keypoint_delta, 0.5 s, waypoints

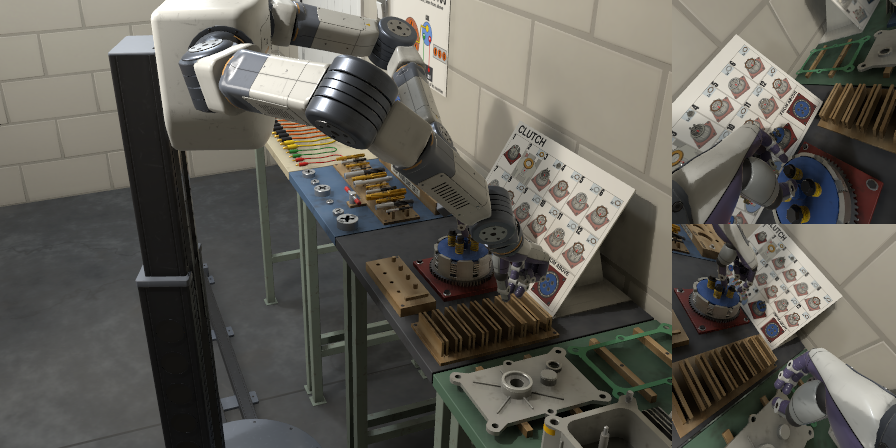R 292 724 1112, 0 100 0, 72 0 69, 10, tips 15 34 124, 23 59 125, 6 59 126, -10 40 66, -21 39 59. L 282 770 1415, 0 100 1, -98 -1 18, 14, tips 14 -26 124, 15 -67 125, 7 -43 74, -9 -40 65, -22 -39 59. Base. Camera 1746, -1 46 89, 100 2 0

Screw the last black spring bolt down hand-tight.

R500499499504501505498500499t500500500m500499499r500500500l501500499 L500500498505500500496500502t501499500i500501500m500500500r500500500l500500500 B500500500
